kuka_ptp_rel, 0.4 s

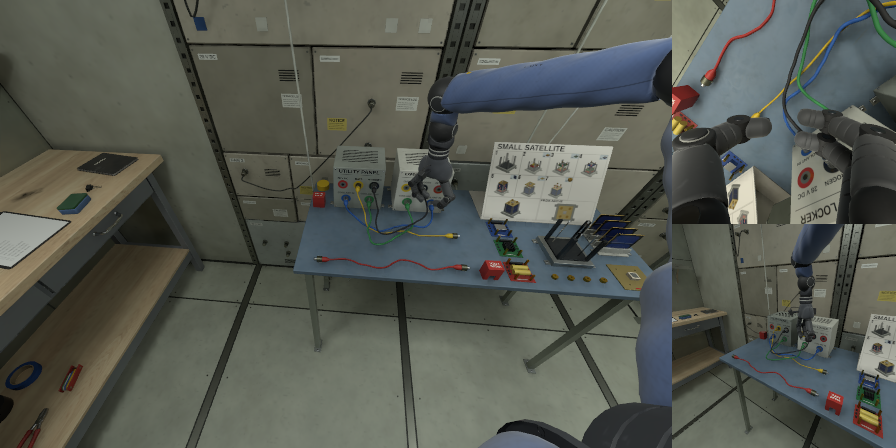R joints 109 46 -126 88 -73 13 101, 810 -460 153, -7 -6 -100, 88 47 -9, 28, tips 0 -26 159, 15 25 160, -15 24 160. Torso joints 756. Base. Camera 136 -24 760, 71 -11 -70, -16 -99 -1

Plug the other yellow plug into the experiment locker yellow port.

PTP_REL {A1 -3.84, A2 8.09, A3 1.79, A4 1.30, A5 2.58, A6 -4.72, A7 10.37}
GRIP(28.3)
SET_torso({t1 -1.2})
